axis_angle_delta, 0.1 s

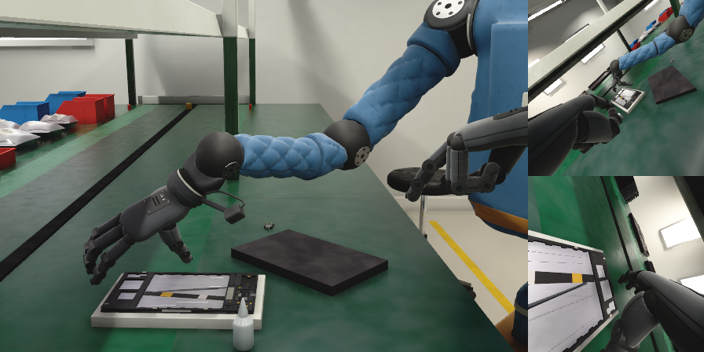R 678 -438 33, -8 -41 -91, 96 -27 3, 96, tips 17 -28 115, 31 120 115, 6 122 116, -19 121 112. L 537 22 194, 7 -17 -98, -40 90 -19, 0, tips 35 -77 95, 30 -110 121, 6 -40 65, -13 -37 59. Camera 1128 300 380, -68 -70 -23, -71 70 -1

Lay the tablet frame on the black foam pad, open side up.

right position: 0.4 0.7 1.1; rotation: 0.67 -0.06 -0.74 4.8; thumb: 0.0 -0.1 0.0; index: 0.0 0.0 0.0; middle: 0.0 0.0 0.0; ring: 0.0 0.0 0.0
left position: 0.2 -2.4 -1.7; rotation: -0.17 -0.15 0.98 2.0; gripper: 0.0; thumb: 0.0 0.0 0.0; index: 0.0 0.0 0.0; middle: 0.0 0.0 0.0; ring: 0.0 0.0 0.0
